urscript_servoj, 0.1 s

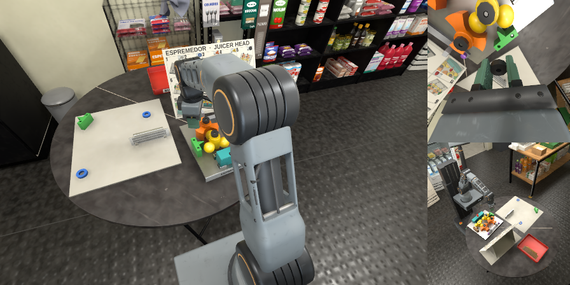R joints -3 23 93 0 64 -62, 533 20 174, 0 -1 -100, -90 43 0, 28. Torso joints 380. Base. Head -20 49. Camera 13 140 665, 62 -23 -75, -34 -94 0
servoj([-0.0444, 0.4011, 1.6271, -0.0065, 1.1127, -1.0836])
rq_move(179)
set_torso([0.380])
set_base([0.000, 0.000, 0.0000])
set_head([-0.3509, 0.8510])

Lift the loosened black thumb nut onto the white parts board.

servoj([-0.1161, 0.4167, 1.6004, 0.0016, 1.1207, -0.7276])
rq_move(255)
set_head([-0.3535, 0.8504])
